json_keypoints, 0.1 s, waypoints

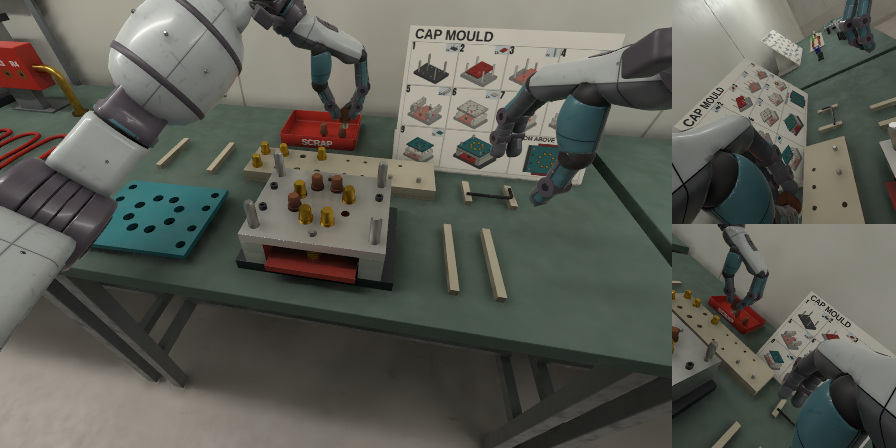R 605 -218 193, 12 2 -99, 98 15 12, 70, tips 22 13 153, 33 103 155, 9 103 154. L 851 24 158, 2 -12 -99, -27 96 -12, 8, tips 21 -41 153, 34 -72 155, 9 -67 154. Base. Camera 260 5 413, 71 4 -70, 6 -100 0
{"right": {"points": [591.3, -220.6, 312.3, 561.1, -225.3, 187.9, 649.4, -211.7, 198.4], "thumb": [21.5, 13.0, 153.2], "index": [33.3, 103.4, 154.6], "middle": [9.3, 103.3, 154.2]}, "left": {"points": [849.1, 38.5, 276.6, 847.2, 37.3, 155.9, 854.7, 10.9, 159.2], "thumb": [21.1, -41.2, 152.8], "index": [33.6, -71.5, 154.6], "middle": [9.3, -67.0, 153.6]}, "base": [0.0, 0.0, 0.000]}

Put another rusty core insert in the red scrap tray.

{"right": {"points": [591.0, -221.3, 312.1, 560.7, -224.6, 187.5, 649.6, -212.2, 198.4], "thumb": [21.6, 12.6, 153.2], "index": [33.3, 103.6, 154.6], "middle": [9.3, 103.5, 154.2]}, "left": {"points": [950.3, 44.0, 241.4, 952.5, 39.9, 121.0, 960.9, 21.9, 123.5], "thumb": [22.1, -53.8, 149.0], "index": [32.4, -64.1, 152.2], "middle": [8.9, -62.5, 151.7]}, "base": [0.1, 0.1, 0.000]}
